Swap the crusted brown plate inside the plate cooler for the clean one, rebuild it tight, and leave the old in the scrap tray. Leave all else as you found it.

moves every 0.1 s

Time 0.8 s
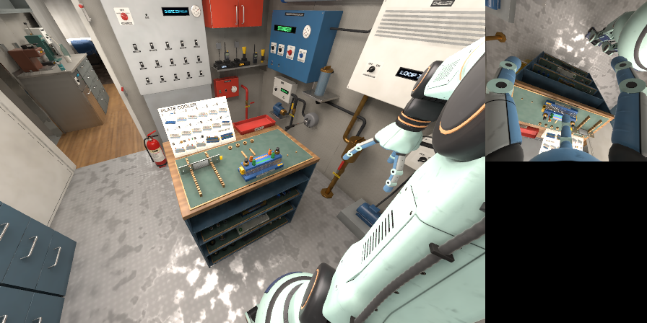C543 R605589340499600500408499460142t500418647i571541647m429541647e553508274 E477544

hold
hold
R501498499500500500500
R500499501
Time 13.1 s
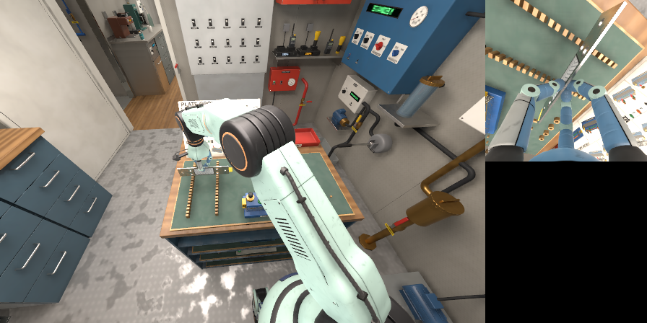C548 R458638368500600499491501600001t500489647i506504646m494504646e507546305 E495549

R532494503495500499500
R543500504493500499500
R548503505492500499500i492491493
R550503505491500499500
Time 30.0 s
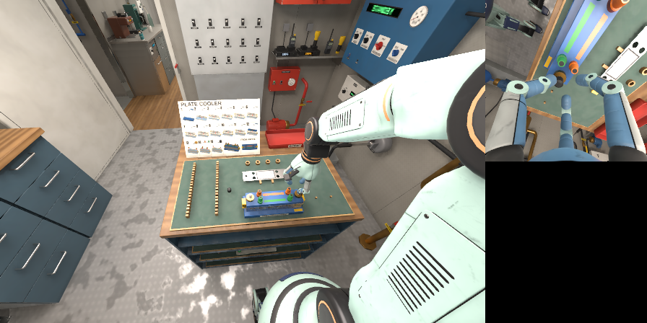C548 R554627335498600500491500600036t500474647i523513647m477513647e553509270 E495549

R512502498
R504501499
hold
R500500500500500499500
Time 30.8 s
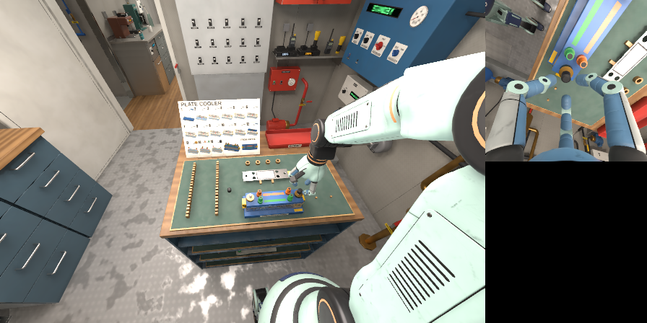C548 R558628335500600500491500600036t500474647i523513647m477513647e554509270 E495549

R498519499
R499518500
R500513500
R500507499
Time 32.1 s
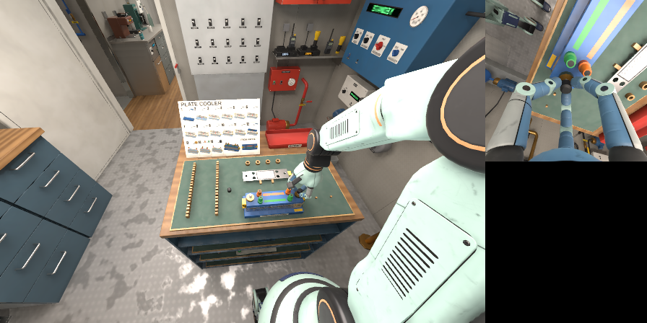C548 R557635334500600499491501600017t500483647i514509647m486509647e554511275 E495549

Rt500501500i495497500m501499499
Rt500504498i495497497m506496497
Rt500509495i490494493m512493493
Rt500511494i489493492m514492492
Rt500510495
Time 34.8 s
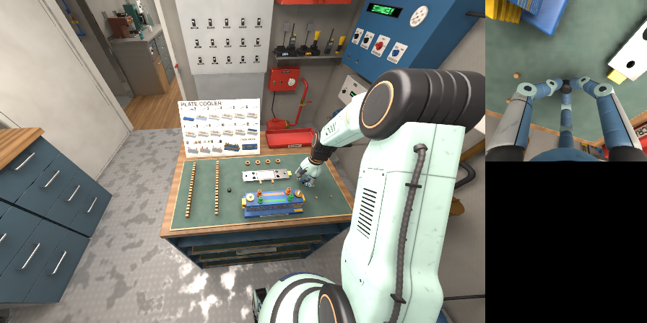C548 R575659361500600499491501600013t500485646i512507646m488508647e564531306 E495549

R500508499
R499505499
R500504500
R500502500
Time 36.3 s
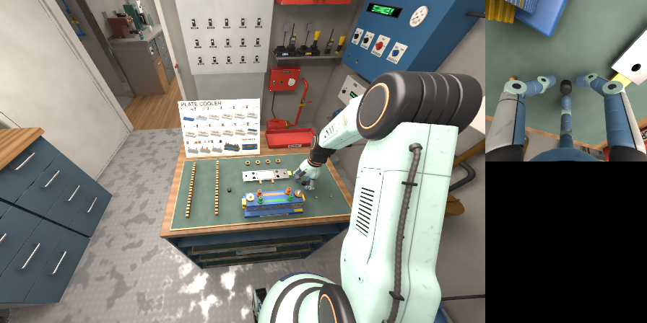C548 R575661361500600500491500600038t500472646i523513646m477514646e564532308 E495549

Rt500495501i506504501m494503501
Rt500499500i499500500m500499500
Rt500507499i491495498m509495498
Rt500512496i484491494m516491494
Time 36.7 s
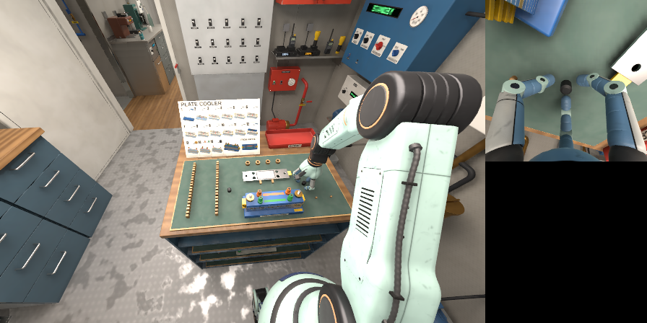C548 R575661361500600499491501600033t500474645i521512645m479512645e564532308 E495549

Rt500512496i485491494m515491494
Rt500509497i489494495m511494495
R500491500t500505499i495497499m505497499
R500477500t500508498i492495497m508495497
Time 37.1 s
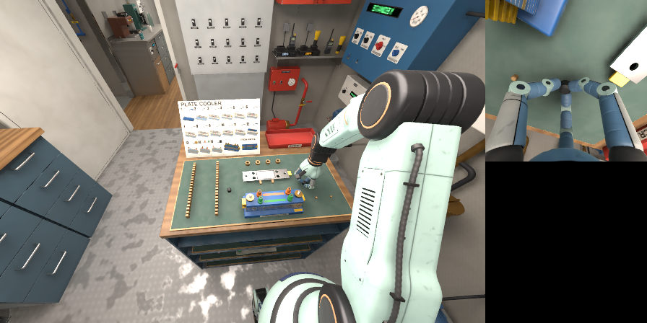C548 R575659361500600500491500600011t500482643i510506641m490506641e564531307 E495549

R500466500
R500461500t500510496i491494495m509494495
R500459500t500510496m510494495
R500461499t500508497i493495496m508495496
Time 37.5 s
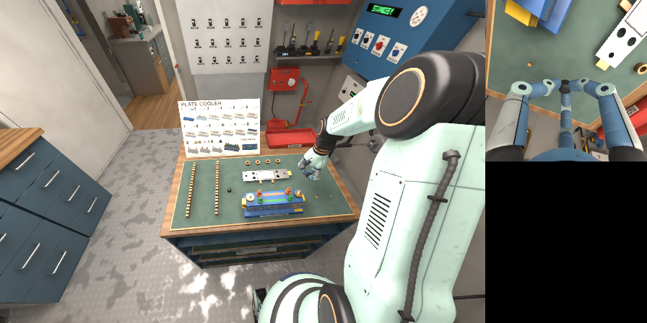C548 R575642361500600500491500600011t500483644i510506642m490506642e562524298 E495549

R496465496499499500500t500506498i495496498m506496498
R491471490499497500500t500504499i498498499m503498499
R483481481499495500500t500502499i500499500m501499499
R476489473500492500500t500501500i501500501m499500500
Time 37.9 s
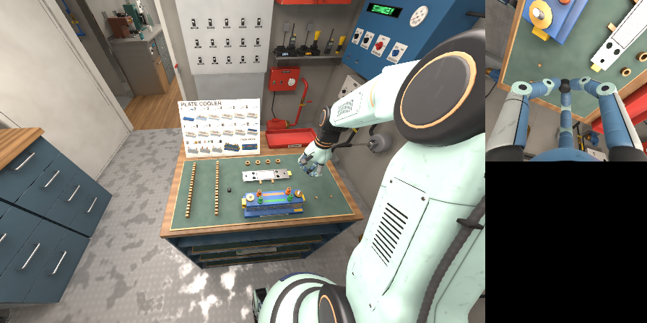C548 R570631355500600499485501599015t500482645i513507643m488507644e559517289 E495549

R471495467500490500500t500499500i502501501m498501500
R468498464499490500500i502501501m498501501
R467500463499490500500t500500501
R468500463500490501500t500500501i502501501m498502502
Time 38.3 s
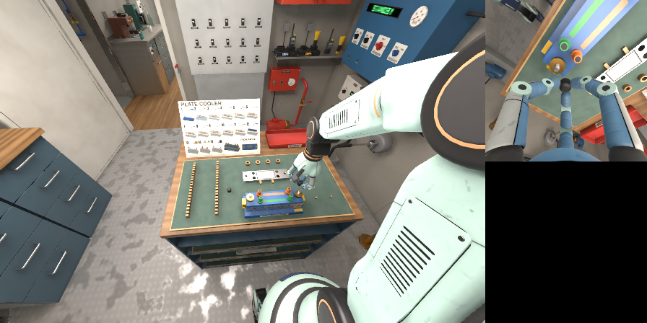C548 R556630339501600500470501595019t500481645i514508645m486508645e554511276 E495549

R473500468499491501500t500499501i502501501m498502501
R480501476499493501500t500497501i504503502m495503502
R488502487m496502501
R495501496
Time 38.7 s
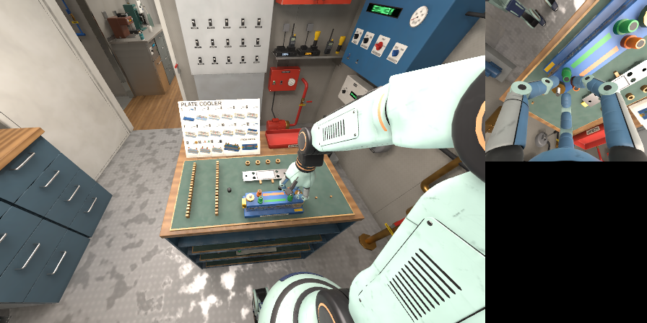C548 R549630330500600500462500593026t500479646i518510646m482511646e551508268 E495549

hold
R500500500500499500500i501500500
hold
R500500500500500500500
hold
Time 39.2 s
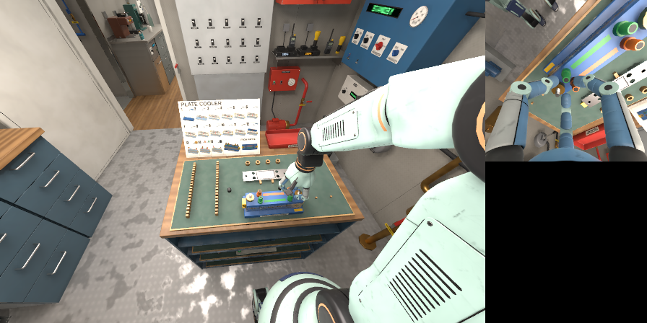C548 R549630330500600499462501592028t500478647i519511647m481511646e551508268 E495549

hold
R499510499
R499519498
R499519499
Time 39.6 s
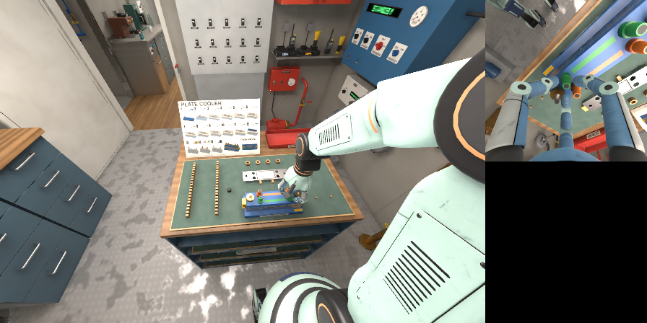C548 R548636330500600499462501592028t500478647i519511647m481511646e551509271 E495549

R500513500
R500507500
hold
hold
Rt500505500i496498500m504498500
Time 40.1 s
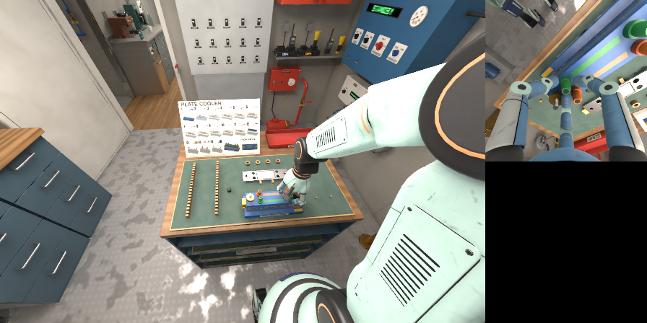C548 R548638330500600499462501592028t500478647i519511647m481511646e551510274 E495549

hold
Rt500505500i496498500m504498500
Rt500505500i496497500m504497500
Rt500505500i496497500m504497500
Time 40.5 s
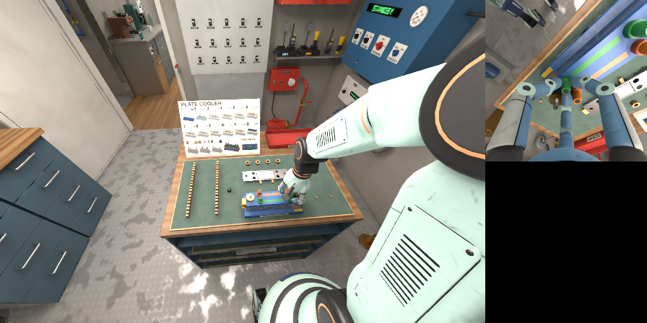C548 R548638330500600499462501592017t500484647i515509647m485509647e551510274 E495549

Rt500505500i496497500m504497500
Rt500500499i495498500m504498500
R500500500t500502499i498499499m501499499
Rt500508496i492495495m509495495
Rt500515493i485491490m516491490
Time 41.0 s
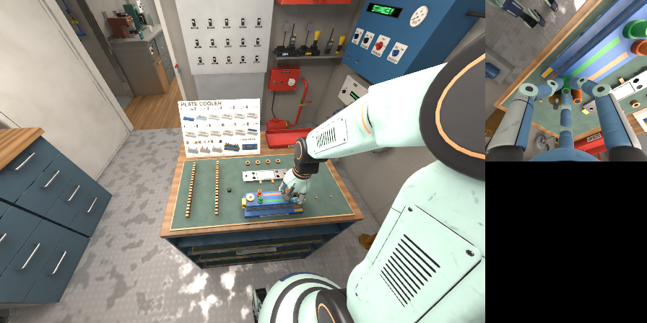C548 R548638330500600499462501592010t500487646i511506646m488507646e551510274 E495549

Rt500517491i480489487m520488487
Rm520488487
Ri481489487
hold
Rm519488487
R500499500
R500496500
R500492500
R500489500
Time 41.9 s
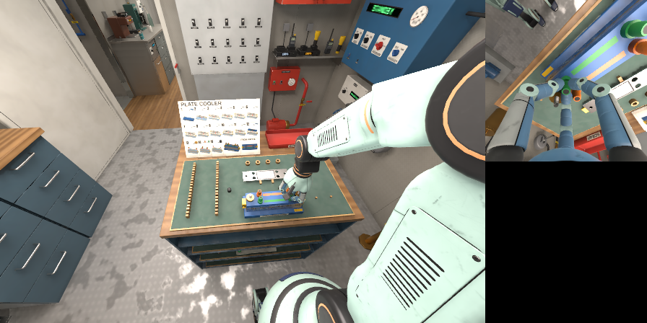C548 R548636330500600500462500592009t500488646i511506646m489507646e551510273 E495549

R500490500
R500489500
R500487500
R500484500
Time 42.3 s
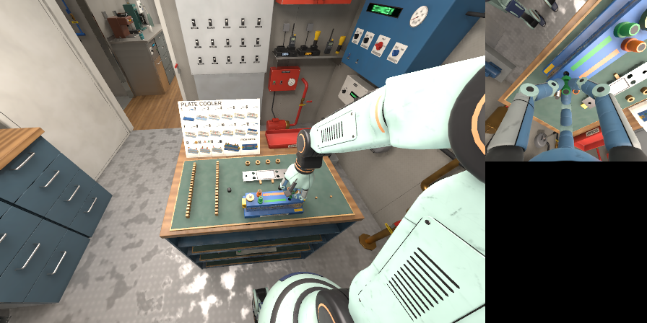C548 R548631330500600500462500592009t500488646i511506646m489507646e551508269 E495549

R500481503
R500482516500502500500
R500486531499504500500
R501494544499506500500
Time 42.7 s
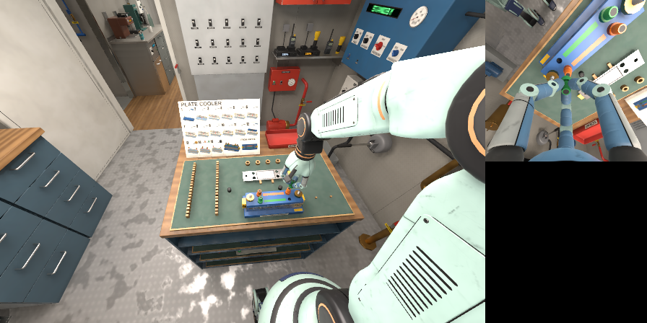C548 R548624339500600499466501594009t500488646i511506646m489507646e551509269 E495549

R501499552500507500500
R500501554501507500500
R500501554501507500500
R500501554501507500500
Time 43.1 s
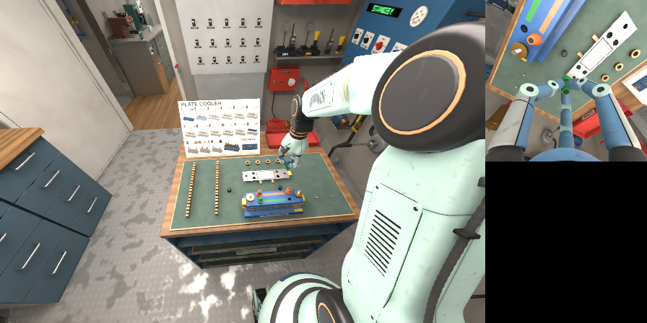C548 R549624362500600498476502597009t500488646i510506646m489507646e551516287 E495549

R501501554501507500500
R501501554501507500500
R500503553501507500500
R500509546501506500500
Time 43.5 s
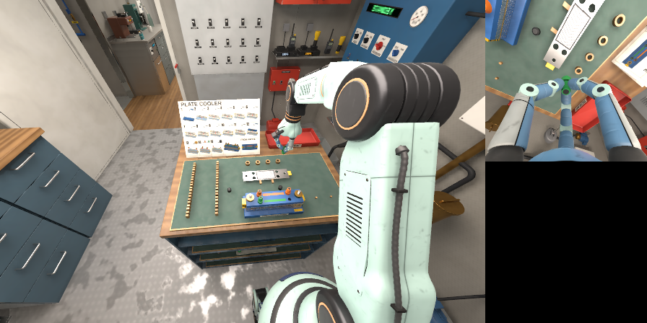C548 R549625385500600498486502599009t500488646i510506646m489507646e551528305 E495549

R500516537501505500500
R501523526501503500500
R501530517501502500500i482489488m519487487
R500536508
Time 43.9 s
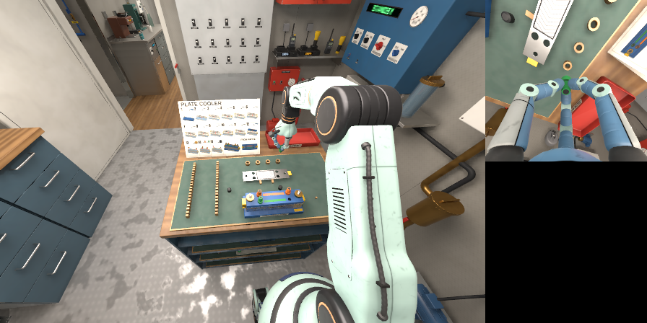C548 R549636396500600498491502600009t500488646i511506646m489507646e551540316 E495549

R500541503
R500538500
R500530499
R500516500
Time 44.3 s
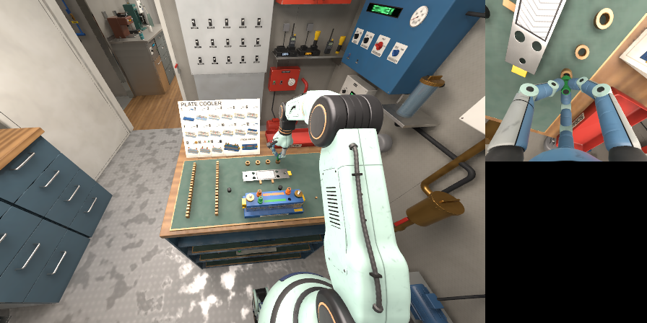C548 R549649396500600499491501600009t500488646i511506646m489506646e551547321 E495549

hold
hold
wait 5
R500501500
R500503500
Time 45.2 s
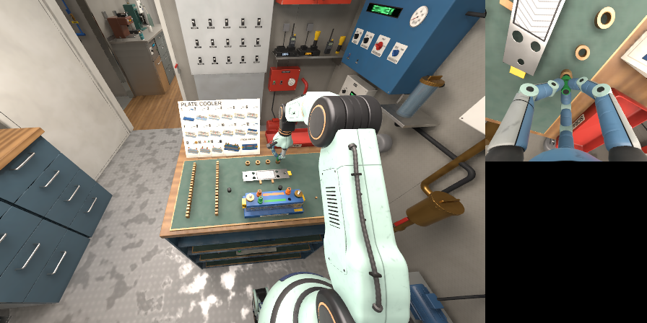C548 R549651396500600499491501600009t500488646i511506646m489506646e551547321 E495549

R500505500
hold
hold
hold
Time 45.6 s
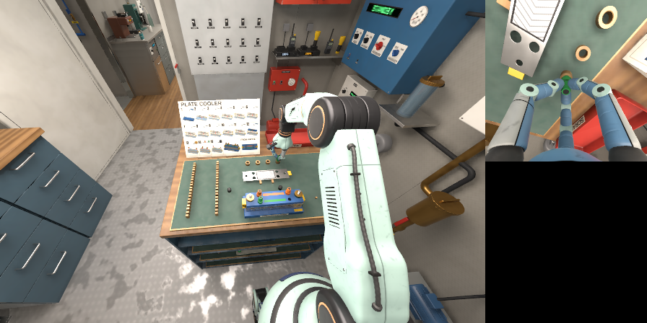C548 R549652396500600499491501600009t500488646i511506646m489506646e551548322 E495549

R500504500
R500507500m519486486
hold
hold
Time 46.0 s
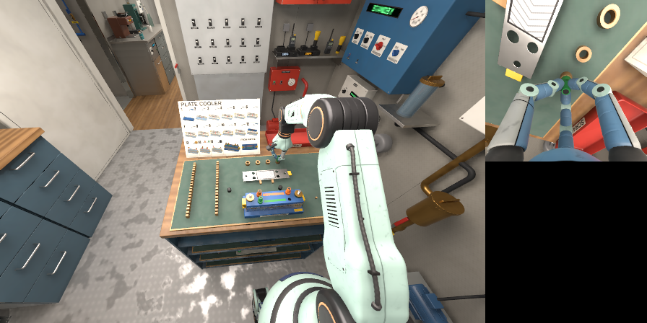C548 R549654396500600499491501600009t500488646i511506646m488506646e551549322 E495549

hold
Rt500512494i486492491m515490490
Rt500504498i495497497m505496497
Rt500499500i501500500m499500500
Rt500497500i503501500m497501500
Rt500495500i504502500m496502500
Rt500492500i507505500m493504500
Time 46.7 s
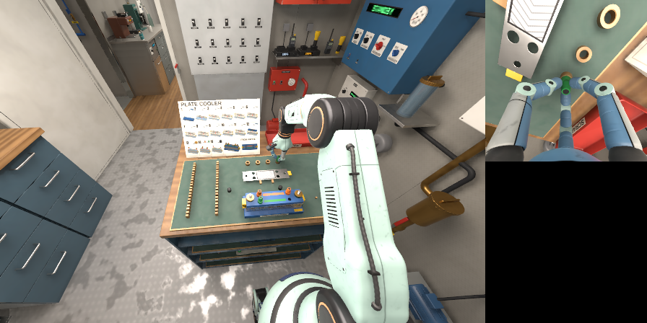C548 R549654396500600499491501600015t500484647i513507646m486508646e551548322 E495549

Ri506504500m495504500
Rm497502500
Rt500499500
hold
hold
